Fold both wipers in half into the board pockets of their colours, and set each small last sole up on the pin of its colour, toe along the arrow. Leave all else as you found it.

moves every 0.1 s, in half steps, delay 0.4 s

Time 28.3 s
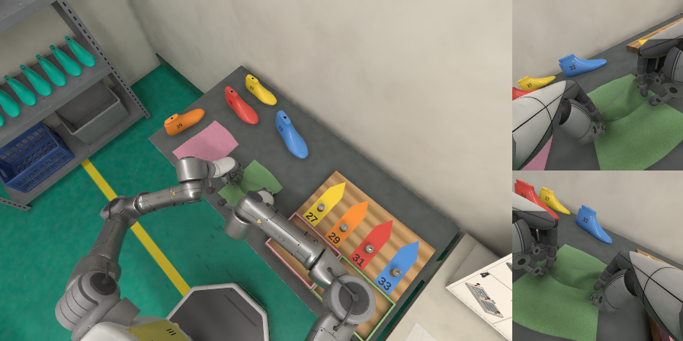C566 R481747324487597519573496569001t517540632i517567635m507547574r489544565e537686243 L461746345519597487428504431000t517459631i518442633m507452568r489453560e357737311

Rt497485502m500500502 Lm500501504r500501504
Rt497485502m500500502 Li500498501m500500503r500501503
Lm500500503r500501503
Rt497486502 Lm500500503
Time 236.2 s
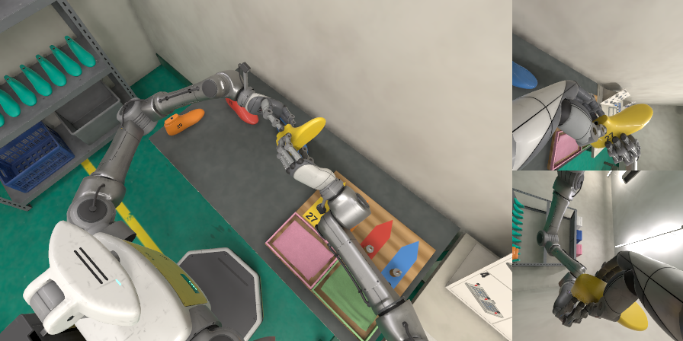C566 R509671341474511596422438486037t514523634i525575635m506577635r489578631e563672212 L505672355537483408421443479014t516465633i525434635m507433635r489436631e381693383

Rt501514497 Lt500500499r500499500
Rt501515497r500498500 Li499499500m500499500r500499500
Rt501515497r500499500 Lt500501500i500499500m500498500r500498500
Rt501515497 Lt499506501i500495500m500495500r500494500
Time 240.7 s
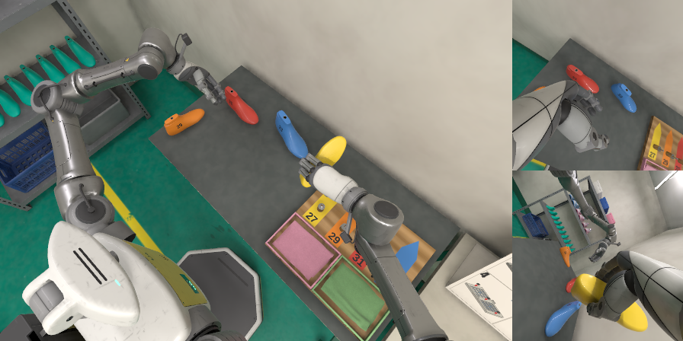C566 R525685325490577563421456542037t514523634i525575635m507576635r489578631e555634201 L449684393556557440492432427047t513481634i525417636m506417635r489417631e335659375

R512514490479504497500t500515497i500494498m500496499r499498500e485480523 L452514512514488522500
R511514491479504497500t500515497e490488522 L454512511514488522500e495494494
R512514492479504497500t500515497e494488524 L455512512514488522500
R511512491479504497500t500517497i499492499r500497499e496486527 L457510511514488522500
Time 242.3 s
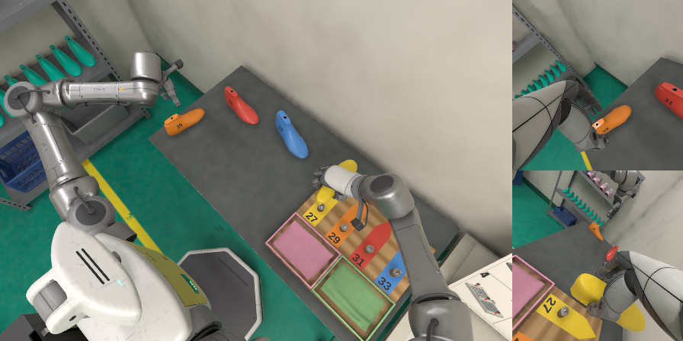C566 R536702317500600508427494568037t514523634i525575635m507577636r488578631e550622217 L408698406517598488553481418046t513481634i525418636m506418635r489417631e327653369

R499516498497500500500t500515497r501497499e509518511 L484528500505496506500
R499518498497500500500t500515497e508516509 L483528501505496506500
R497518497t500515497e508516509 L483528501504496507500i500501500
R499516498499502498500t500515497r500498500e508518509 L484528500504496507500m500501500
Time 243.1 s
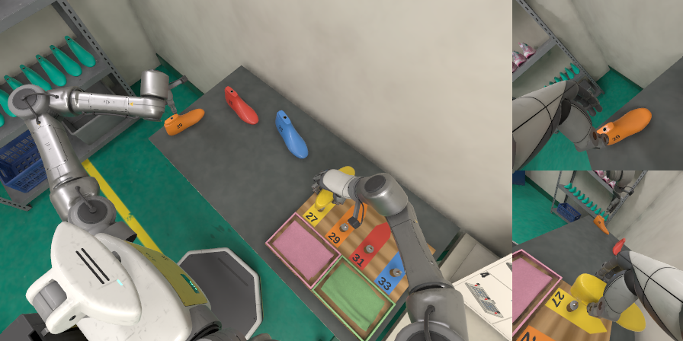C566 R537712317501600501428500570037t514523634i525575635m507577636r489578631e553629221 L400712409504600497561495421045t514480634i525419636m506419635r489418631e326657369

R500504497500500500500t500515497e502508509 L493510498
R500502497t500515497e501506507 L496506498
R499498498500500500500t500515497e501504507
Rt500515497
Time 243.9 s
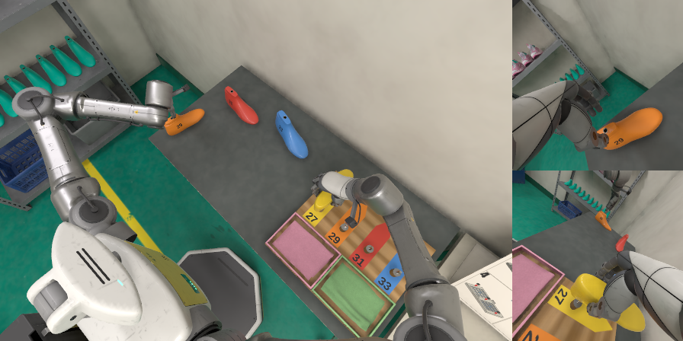C566 R537716317501600498429502570037t514523634i525575635m507577636r489578631e554632223 L396718410500600500563500422044t514480634i525419636m506419635r489418631e325660369

R502496496t500515497
Rt500515497
Rt500515497
Rt500515497
Rt500515497
Rt500515497
R499500496503500497500t500515497
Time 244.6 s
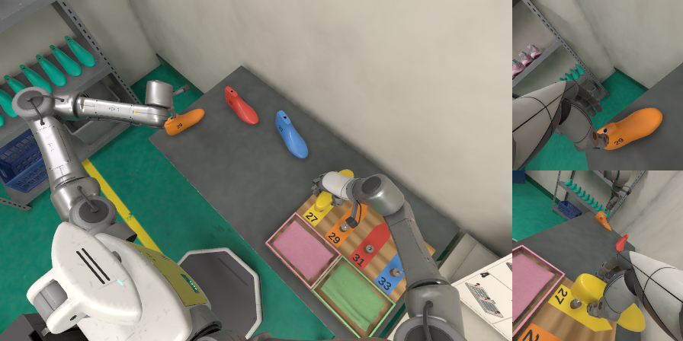C566 R537716317501600498429502570037t514523634i525575635m507577636r489578631e554632223 L396718410500600500563500422044t514480634i525419636m506419635r489418631e326660369

R499502496505500496500t500515497
R500502494506500498500t500515497
R502502496506500498500t500515497
R500502497t500515497
R499504498t500515497
R497504497502500499500t500515497
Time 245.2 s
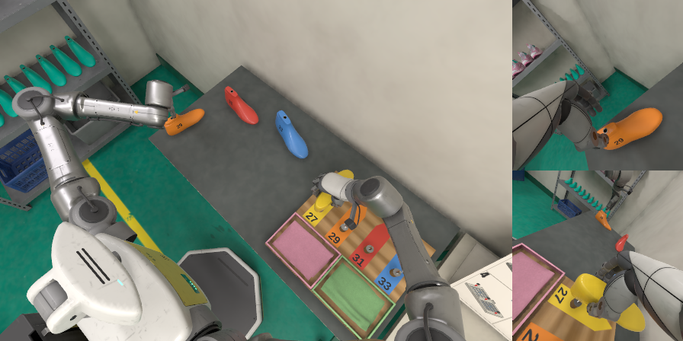C566 R537716316503600500429502570037t514523634i525575635m507577636r489578631e554632222 L396718410500600500563500422044t514480634i525419636m506419635r489418631e326660369

R497502497t500515497
R500502497t500515497
R500502497t500515497
R499502498t500515497
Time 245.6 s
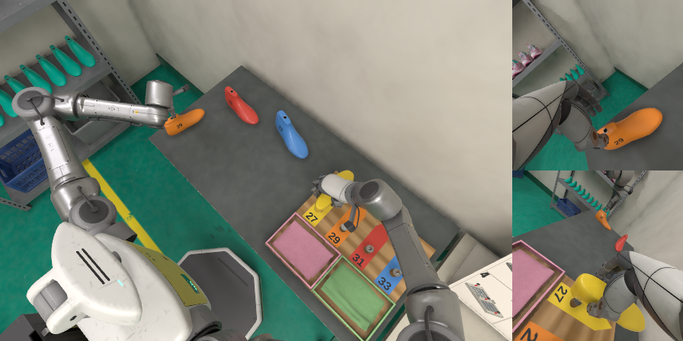C566 R537718316504600502429501570037t514523634i525575635m507577636r489578631e555633221 L396718410500600500563500423044t514480634i525419636m506419635r489418631e326660369

R499502498t500515497
Rt500515497
Rt500515497
Rt500515497
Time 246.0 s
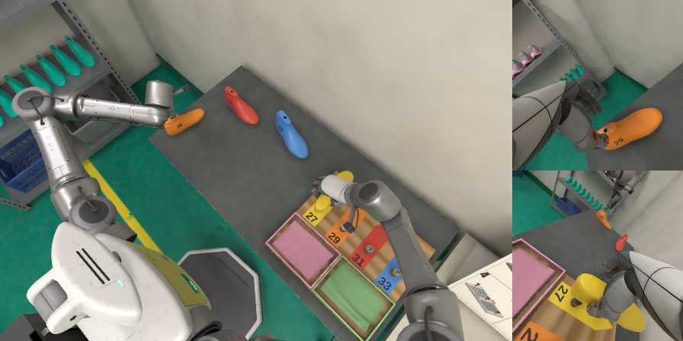C566 R537719316504600502429501570037t514523634i525575635m507577636r489578631e555634221 L396718410500600500563500422044t514480634i525419636m506419635r489418631e326660369

Rt500515497
Rt500515497
R500502497t500515497
R500506497t500515497
R499506498t500515497
R499504498t500515497
R499506496t500515497
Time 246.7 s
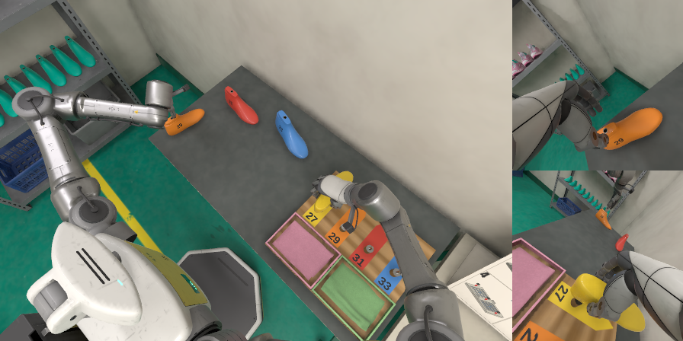C566 R537720316504600502429501570037t514523634i525575635m507577636r489578631e555634221 L396718410500600500563500422044t514480634i525419636m506419635r489418631e326660369

R499506496t500515497
R499504498t500515497
R499502498t500515497
R500500497t500515497
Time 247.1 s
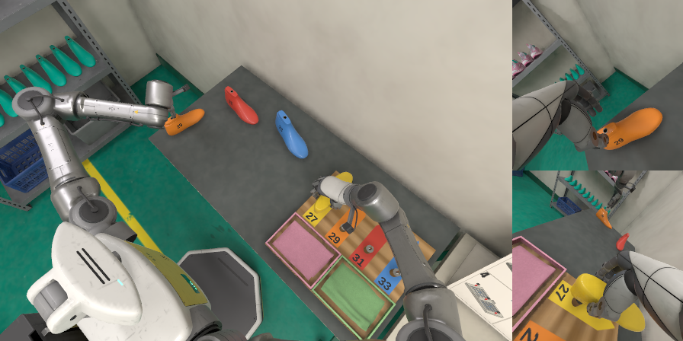C566 R537722316504600503429501570037t514523634i525575635m507577636r489578631e555635221 L396718410500600500563500422044t514480634i525419636m506419635r489418631e326660369

R499500496t500515497
R500502497t500515497
R500502497t500515497
Rt500515497
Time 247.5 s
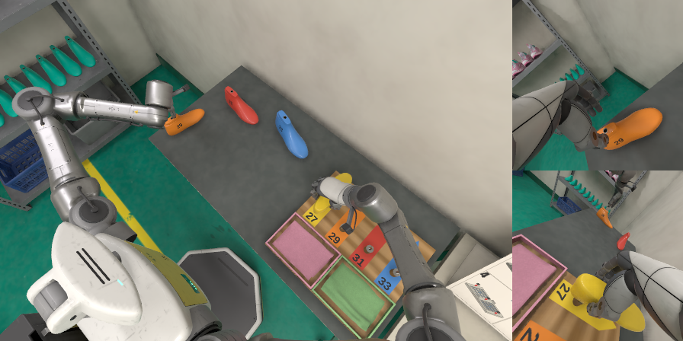C566 R537723316504600503429501570037t514523634i525575635m507577636r489578631e556636222 L396718410500600500563500422044t514480634i525419636m506419635r489418631e326660369

Rt501517496i499492498 L500498497
Rt501519496i499491498m499494499
Rt501521495i499490498m499494498
Rt501520495
R500504497t501520495r501496499
R499504498t501520495
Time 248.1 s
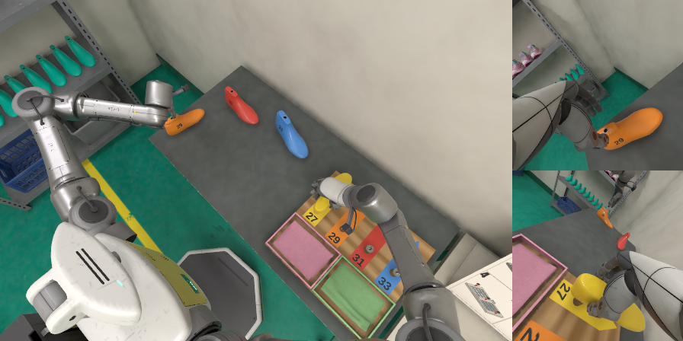C566 R537723316504600503429501570037t514523634i525575635m507577636r489579631e556636222 L396718409500600500563500422044t514480634i525419636m506419635r489418631e326660370

R499506498t501520495
Rt501520495
R500506497t501520495r500497500
Rt501520495
Rt501520495
Rt501520495r500496499
Rt501520495
R500500497t501520495 L500506497498498501500
R500496497t501520496 L502512499t500499500
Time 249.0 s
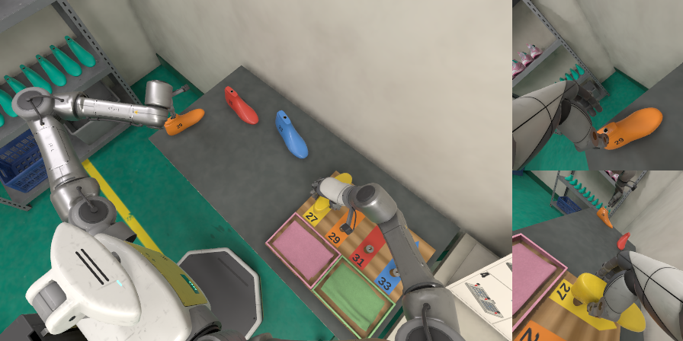C566 R537724316504600503429501570036t514524634i525575635m506577635r489578631e556636222 L396718409500600500563500423044t514480634i525419636m506419635r489418631e326660370

Rt501520495 L502512499
Rt500514497i499493498m500496499r500497500 L500510497
Rt500514497 L499510496
Rt500513498i500494499 L499510496t500499500i500501500r500501500
Rt500511498i500495499m500497499r500497499 L500510497
Rt500507499i500497500m500498500r500498499 L502510499
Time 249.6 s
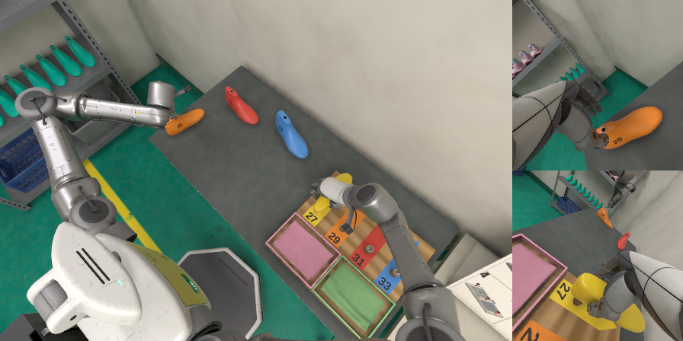C566 R537724316504600503429501570036t514523634i525575635m506577635r489578631e556636222 L397720410499600499564500423044t514479634i525419636m506419635r489418631e326661370

Rt500502500i499499500m500499500r500499500 L499510498
Rt500500499i499500500m500500499r500501500 L499510498m500501500
Rt500500499i500500499m500501500 L500510497
Rt500501500m500499500 L500510497i500501500m500501500r500501500
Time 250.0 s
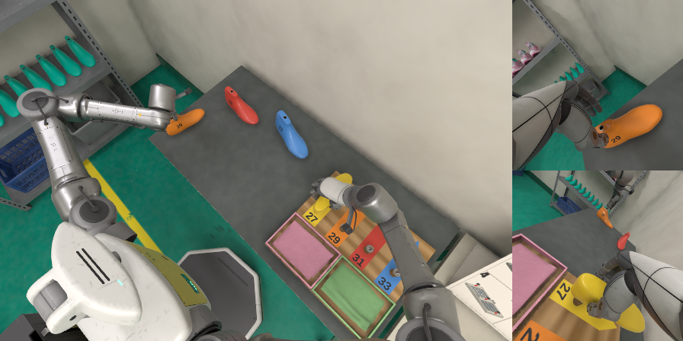C566 R537723316504600503429501570037t514523634i525575635m506577635r489578632e556636222 L397723409499600499564500423042t514479634i525420635m506419635r489419631e327663371

R499494496m500500501 L500510497
R499490496t500498500i500503500m500503500r500503500 L500508497t500499500m500501500r500501500
R499488498t499494500i500509501m500508500r500507500 L500508497r500501500
R499486498t500498500i500504501m500503499r500502500 L500508497t500499500i500501500
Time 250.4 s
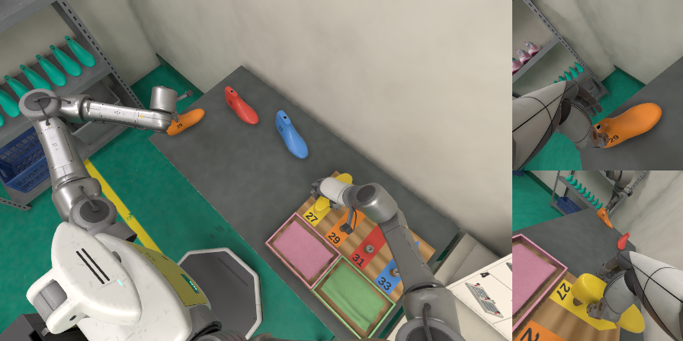C566 R537723316504600503429501570040t514521634i524576635m506578635r489579632e556636222 L397726409499600499564500423042t514478634i525420635m506420635r489419631e327663371

R500478497t499497500i500504500m500503499r500503500 L500506497t500499500
R500468497 L499504498r500501500
R499464498t499495500i500505500m501505500r500505500 L499502498m500501500
R499464498t500499500i500502500m501502500r500501500 Lt500499500
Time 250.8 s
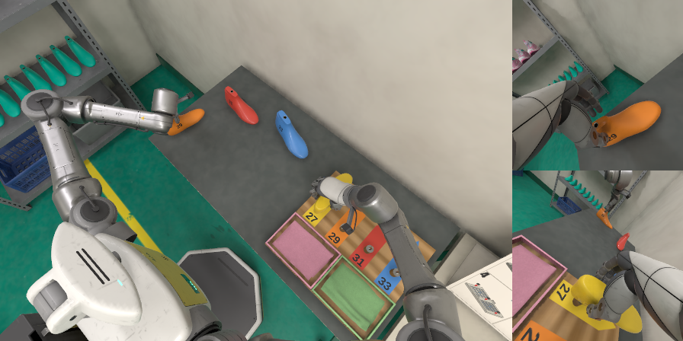C566 R537722316504600503429501570049t513518634i525582635m506583636r489584632e555635221 L397728409499600500564500423040t514478634i525421635m506421635r489420631e327665371

R499462498t499496500i500504500m500504500r500504500 L500502497
R499466498t499495500i500506500m500505500r500505500
R499480498t499496500i500505500
hold
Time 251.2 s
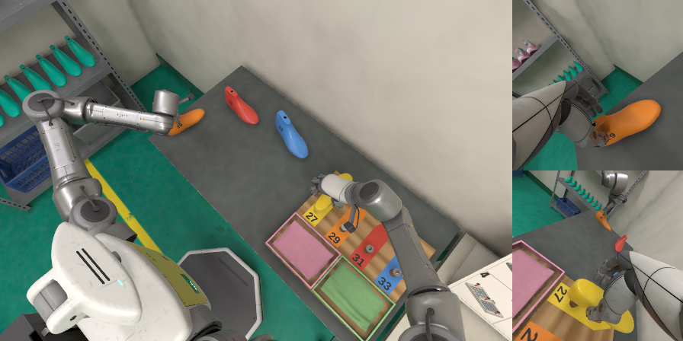C566 R537715316504600503429501570055t513515634i525586635m506586635r489587632e554632219 L397730409499600499564500423039t514477634i525422635m506422635r489421631e327665371

hold
hold
hold
hold
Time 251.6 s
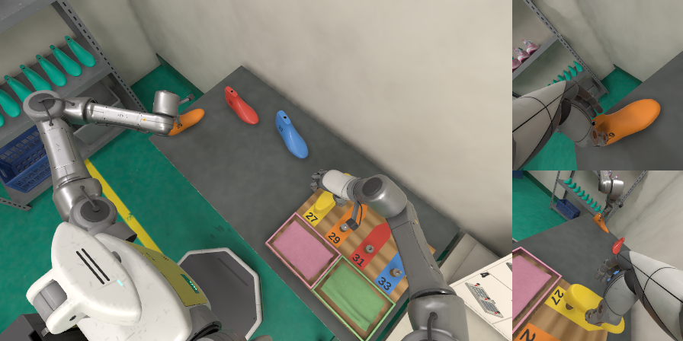C566 R537710316504600503429501570065t512511634i525591635m507591635r489592632e553630219 L397730409499600499564500423038t514477634i525422635m506422635r489422631e327666371

R500500497
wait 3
Lt501496500i500504500m500503500r500504500
Lt501495500i500505500m500504500r500505500
Lt501495500i500505500m500504500r500505500
Lt501495500i500505500m500504500r500505500
Lt501496500i500505500m500504500r500505500
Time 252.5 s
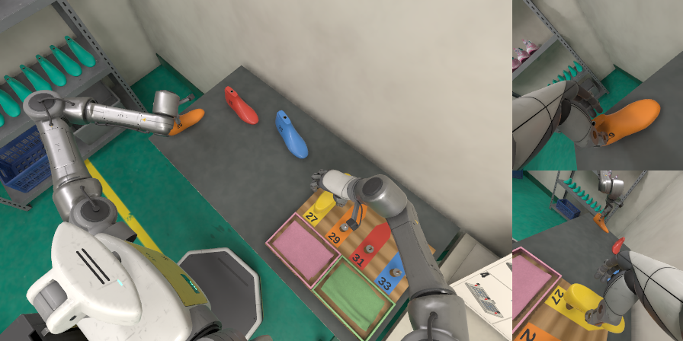C566 R537710316504600503429501570065t512511634i525591635m507591635r489592632e553630219 L397730409499600500564500423038t514476634i525422635m506422635r489422631e327666371

Lt501496500i500505500m500504500r500505500
Lt501496500i500501500m500505500r500505500
Lt500499500i500502500m501500500r500505500
Lt501485495i499509497m500503498r500502499
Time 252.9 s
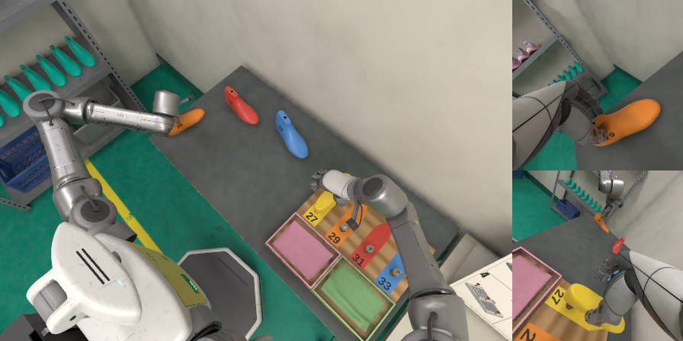C566 R537710316504600503429501570065t512511634i525591635m507591635r489592632e553630219 L397730409499600500564500423025t515470634i525429636m506428635r489429631e327666371

Lt503471489i498517494m500507497r500505498
Lt504463483i497521492m499510496r500506498
Lt504465484
Lt504465484i497521491m499510496r500506498
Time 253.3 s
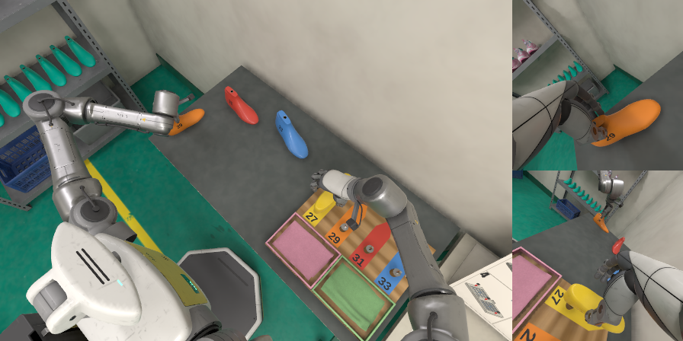C566 R537710316504600503429501570065t512511634i525591635m507591635r489592632e553630219 L397730409499600500564500423021t516468634i525432636m507430635r489432632e327666371

Lt504465484
Lt504465484
Lt504465485
Lt503465484i499521492
R499494498t500499500i500501500m500501500r500501500 L499496498t503465484
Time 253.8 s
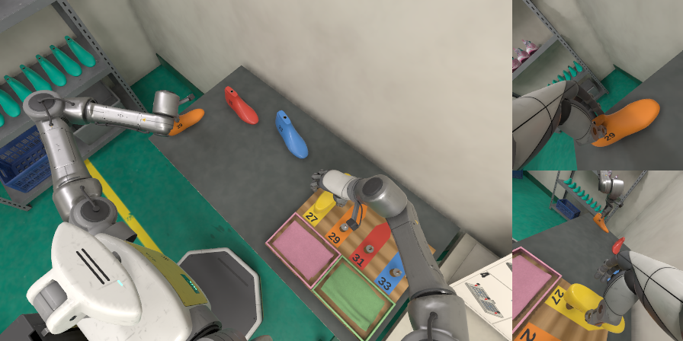C566 R537710316504600503429501570065t512511634i525591635m507591635r489592632e553630219 L397730409499600500564500423017t516465634i524432635m506431635r488433631e327666371

R499488498t500501500i500499500m500500501r500500499 L499488498t503465484
R499480496t500498500i500502500m500502500r500502500 L500476497t503465484
R499472496503500500500r500502500 L506466495t503465484
R498468494507498502500 L512458492t503465484
R499470493508496501500 L516456491t503465484
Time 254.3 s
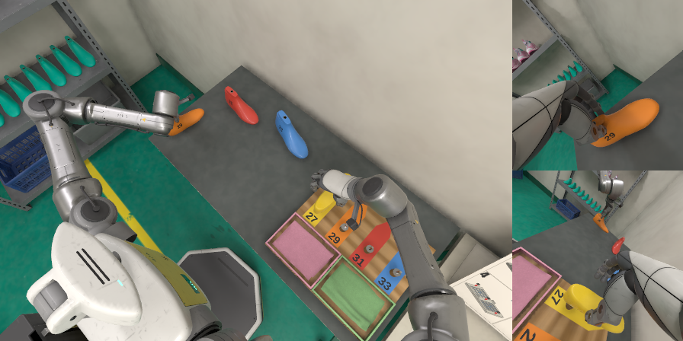C566 R537709316504600503429501570065t512510634i525592635m507592635r489592631e553629219 L397729409499600499564500423017t516465634i525432635m506431634r488433631e327665371

R499474493510496499500 L518458490t503465484
R498472491511498501500 L519458492t503465484
R496472493513498502500 L524458488499502496500t503465484
R494472492515496503500 L533458483495506491500t502465484
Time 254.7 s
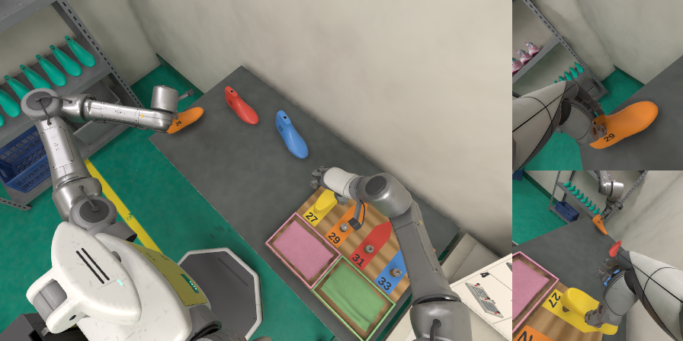C566 R537703316503600506428498569068t512509634i525593635m507593635r489594631e553628216 L399723409499600499564500423017t516465634i525433635m506431634r488433631e328664371

R489472493521494503500 L543462479490510485500t502465484e515484505
R488472495527492504500 L556462476486514478500t502465484
R488474495529490504500 L560462475484516472500t502465484
R485474495529490504500 L562462474484516472500t502466484
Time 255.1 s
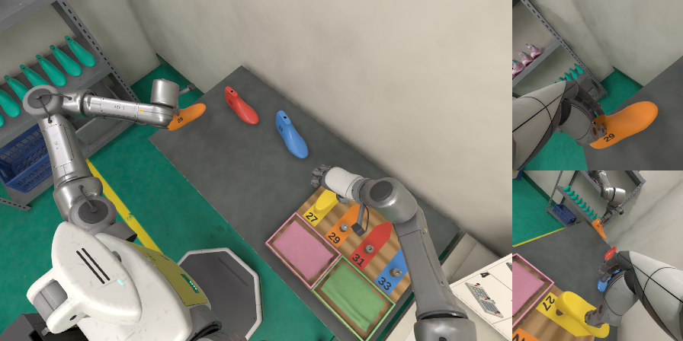C566 R536697315502599517426491567068t512509634i525593635m507593635r489594631e553629209 L405714406502600498562497422017t516465634i525433635m506431634r488433631e331661373

R485472495529492504500 L560462475482516473500t502466484
R486472496531492505500 L561464476481516472500t502466485
R486474496531492505500 L561464476482514470500t502466485
R485476497529492504500 L561464476484514472500t502466485
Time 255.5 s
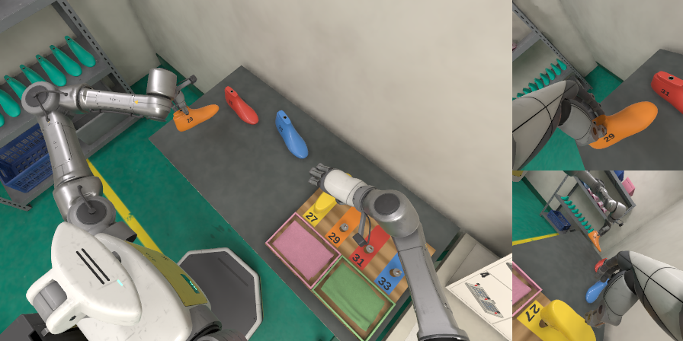C566 R533691316499594534423477559069t512509634i525593635m507594635r489594631e554633202 L417707401518598487553480417017t516465634i525433635m506431634r488433631e332659373

R485474497529492504500 L560464478484516472500t502466485
R487474498529490504500 L560464478482516470500t502466485
R487478498528492505500 L560468475482516470500t502466485
R486482499527492504500 L560472475482516470500t501466485
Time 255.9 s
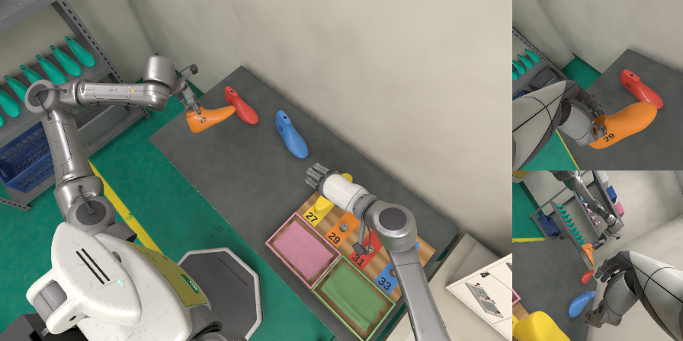C566 R530684316493582556420462546069t512509634i525593635m507594635r489594631e556642193 L433699395536588470535457416017t516465634i525433635m506431634r488434631e336658375

R486486502524494503500 L557476475482516470500t501466485
R485490505521494503500e506522500 L555480475482516470500t501466485
R488492505520494502500 L552482474482514470500t501466485e515518508
R487492503520494502500 L552484474481514472500t501466485
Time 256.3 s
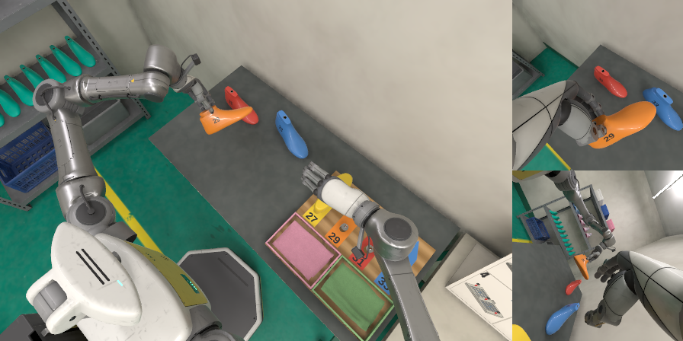C566 R527679317487569571419451532069t512509634i525593635m507594635r489594631e556649189 L447692389548574454513441420016t516465634i525433635m506431634r488434631e340660377

R487492503518494503500 L552482474482516470500t501466485
R488494505518496503500 L553484473482516470500t501466485
R488492505520496502500 L553484473482514470500t501466485
R488492505520494502500 L553484473482514470500t501466485i497521492
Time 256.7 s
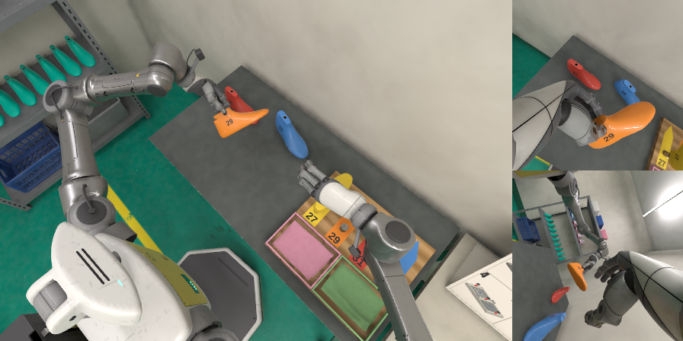C566 R524676318482557580418446520069t512509634i525593635m507594635r489594631e557653188 L460687383556556439491431428016t516465634i525433635m506431634r488434631e343664379

R488492505518494503500 L553484473481516472500t500467485
R488492505518494503500 L556484473481516472500t500467485
R487494506520496502500 L558486472482514470500t500467485
R487494506520496502500 L558486472484514472500t500467485m501509497
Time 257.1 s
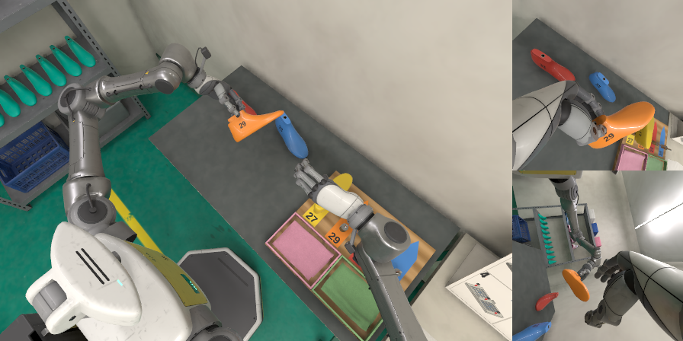C566 R522675320478546586419443511069t512509634i525593635m507594635r489594631e558658189 L470684378557538428471427438016t516465634i525433635m506431634r488434631e348670381

R488492505520494502500 L558484472482514473500t500467485
R488492505518494503500 L558486472481514472500t500467485
R488494505518496503500 L558486472481514472500t500467485
R487494506520494502500 L558484472482514470500t500467485
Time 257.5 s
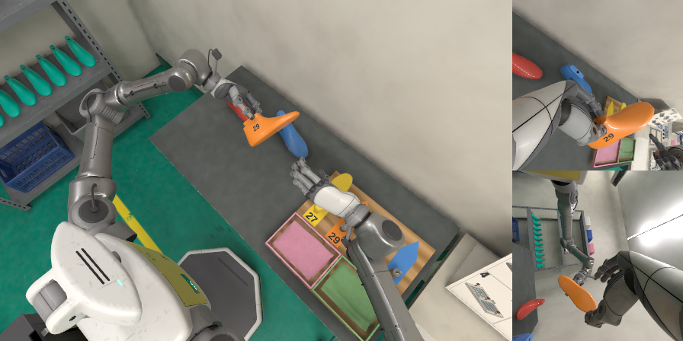C566 R519673321474533591420440499069t512509634i525593635m507594635r489594631e560664191 L483680372553516417449428453016t516465634i525433635m506431634r488434631e357680383

R488494505517494501500 L551486470484514475500t500467485
R490494503513496502500 L539486469487510482500t500467485
R493494501508498501500 L527488469492504488500t500467485
L515488469t500467485
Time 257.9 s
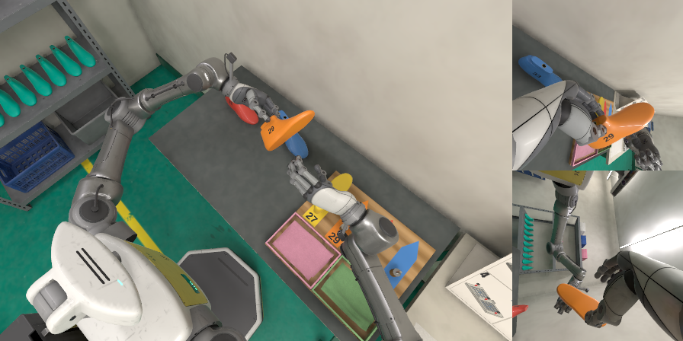C566 R517671323469518593421440485069t512509634i525593635m507594635r489594631e561673195 L498676365543492410428437471016t516465634i525433635m507431635r488434631e375695383

R496498498 L506492474499500498500t499467485
L503494479t499467485e507496502
L502496487t499467485e504496502
L500496494t499467485
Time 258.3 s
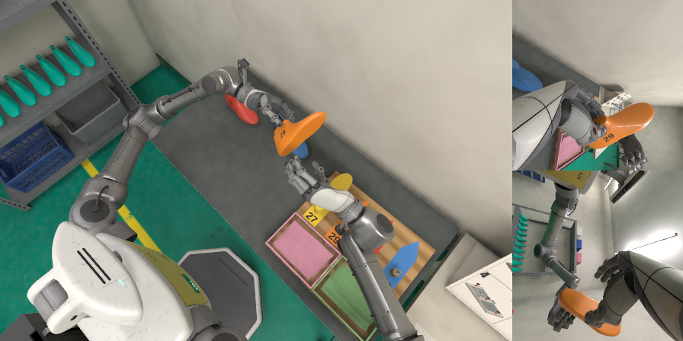C566 R516670324467512594422441480069t512509634i525593635m507594635r489594631e561676197 L504674359537483409421443478016t516465634i525433635m507431635r488434631e382699382

Lt499467485
Lt499467485
Lt499467485
Lt499467485m499509497
